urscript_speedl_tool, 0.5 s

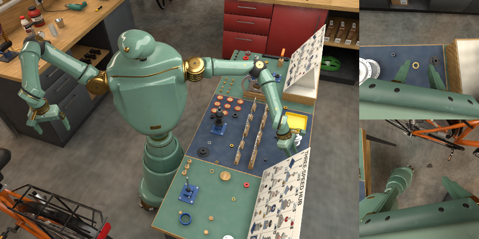R -613 872 790, 0 100 0, -99 0 -13, 110. L 483 1191 824, 40 87 -30, -60 0 -80, 44. Base. Camera 2143, -6 73 68, 100 8 0

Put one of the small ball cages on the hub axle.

speedl(in_tool([0.000, 0.000, 0.000, 0.00, 0.00, 0.00]), a=5) # right
rq_move(0) # right
speedl(in_tool([-0.054, -0.009, 0.110, 0.00, 0.00, 0.00]), a=5) # left
rq_move(153) # left
set_base([0.000, 0.000, 0.000])
